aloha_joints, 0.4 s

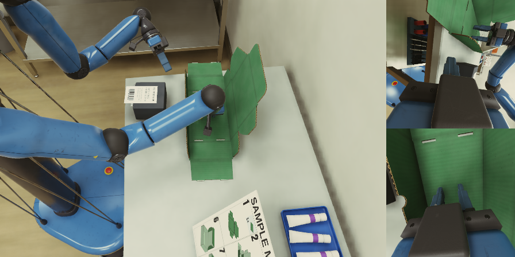R joints -20 34 71 20 -96 -66, 592 57 899, 0 37 -93, 100 -1 0, 35. L joints 38 4 101 62 -108 -8, 459 278 916, 38 -77 -51, 0 -56 83, 0. Torso joints 680. Base. Camera 482 -560 1827, 5 51 -86, 100 -9 0
[0.670, 0.064, 1.762, 1.076, -1.877, -0.132, 0.00, -0.356, 0.585, 1.235, 0.355, -1.674, -1.146, 0.37, 0.680, 0.000, 0.000, 0.000]

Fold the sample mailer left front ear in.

[0.571, 0.112, 1.729, 1.030, -1.840, -0.111, 0.00, -0.356, 0.587, 1.202, 0.356, -1.645, -1.156, 0.37, 0.680, 0.000, 0.000, 0.000]
